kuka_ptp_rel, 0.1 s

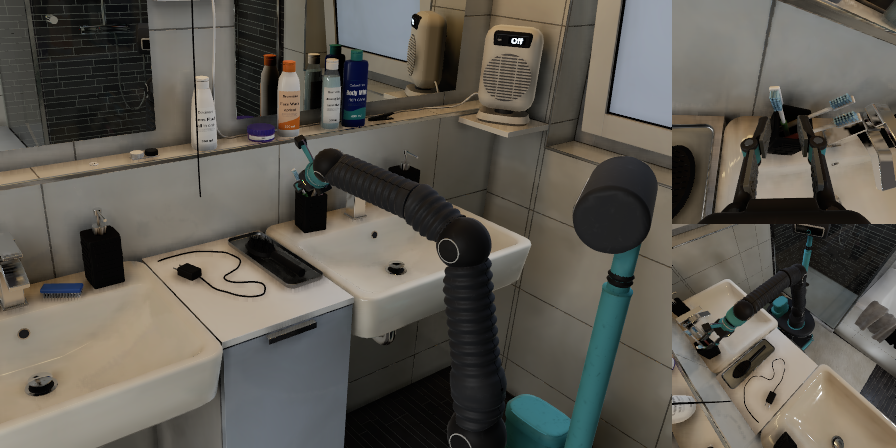R joints 83 8 80 -36 41 19, 56 -664 151, -28 -82 -50, -93 11 34, 34. Torso joints 153. Camera 962 659 749, -56 -73 -41, -81 59 4

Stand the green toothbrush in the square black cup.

PTP_REL {A1 -0.97, A2 -1.87, A3 1.15, A4 -0.44, A5 1.15, A6 0.52}
